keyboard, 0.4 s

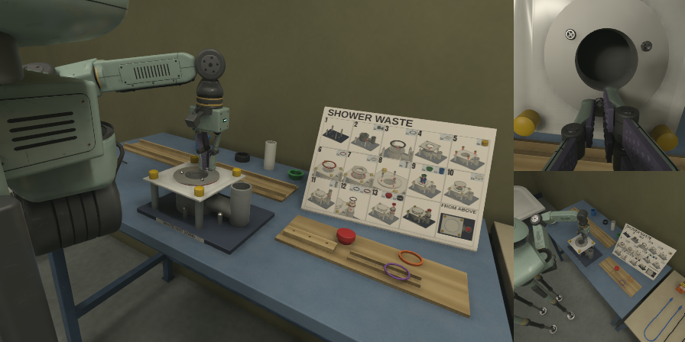R -105 283 736, 0 100 0, -91 0 41, 8. Base. Camera 1252, 3 37 93, 100 -7 0

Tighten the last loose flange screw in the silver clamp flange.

> d2 s3 e26 z14
